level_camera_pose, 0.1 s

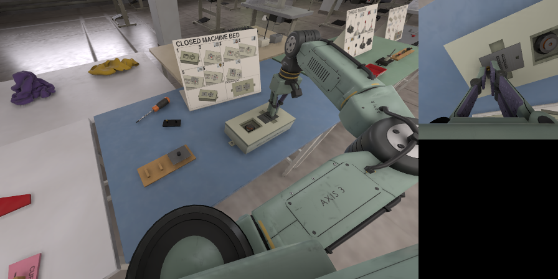R 270 412 498, 0 100 0, -98 0 -19, 8. Base. Head -13 51. Camera 491, 0 77 63, 100 0 0
R567603374500600500402500481008 B500500500 E500500

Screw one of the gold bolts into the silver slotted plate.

R568603374500600500405500532000
